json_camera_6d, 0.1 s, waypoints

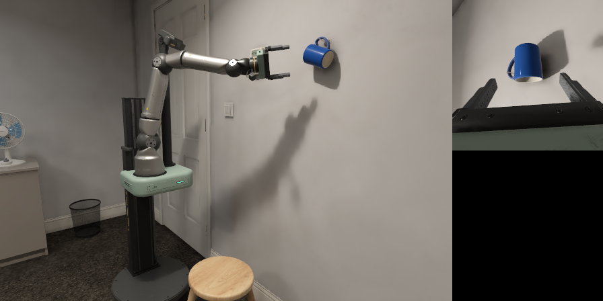R 254 -373 1124, 98 -7 -18, 17 74 65, 110. Base. Camera 1202, 0 -98 -17
{"arm": {"position": [0.254, -0.373, 1.124], "rotation": [-0.088, 0.665, -0.741, 0.174, 0.743, 0.646], "gripper": 0.110}, "base": [0.000, 0.000, 0.000]}

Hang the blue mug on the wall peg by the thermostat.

{"arm": {"position": [0.245, -0.373, 1.126], "rotation": [-0.087, 0.666, -0.741, 0.161, 0.744, 0.649], "gripper": 0.110}, "base": [0.000, -0.001, 0.000]}
